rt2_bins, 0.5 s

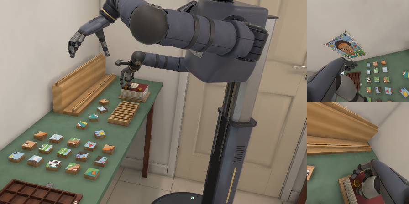R 284 -509 857, 0 0 -100, 22 -98 0, 5, tips -1 32 124, 31 60 125, 6 45 70, -10 41 62, -21 41 56. L 508 -29 1182, 0 0 -100, -100 0 0, 96, tips 15 12 123, 21 -106 124, 4 -106 125, -13 -107 122, -28 -104 102. Base. Camera 567 968 1470, -26 -87 -42, -96 25 8

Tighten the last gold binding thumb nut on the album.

0 128 128 128 128 128 128 255 139 136 128 122 118 126 128 128 128 128 128 128 128 128 128 128 128 128 128 128 128 0 128 128 128 128 128 128 128 128 128 128 128 128 128 128 128 128 128 128
